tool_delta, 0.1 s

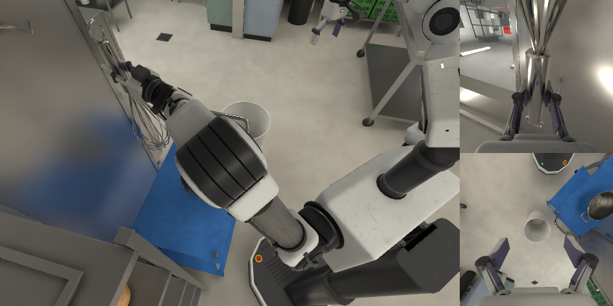R 344 467 803, 0 100 0, -86 0 -51, 96. L -306 381 526, -84 -11 54, -55 3 -84, 24. Camera 1937, 0 83 55, 100 0 0

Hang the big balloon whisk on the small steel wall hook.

R500500500 L484539529499502499476
